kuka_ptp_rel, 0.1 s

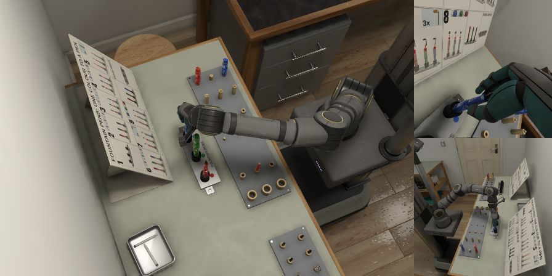R joints -40 59 -85 65 29 79 57, 563 -93 965, -1 0 -100, 12 -99 0, 21, tips 13 23 105, 18 56 106, 4 56 105. Torso joints 435. Base. Camera 776 476 2148, -19 -39 -90, -92 38 3

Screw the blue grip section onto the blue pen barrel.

PTP_REL {A1 -1.84, A2 -4.97, A3 1.80, A4 4.75, A5 -0.05, A6 -6.66, A7 -9.81}
GRIP(21.2)
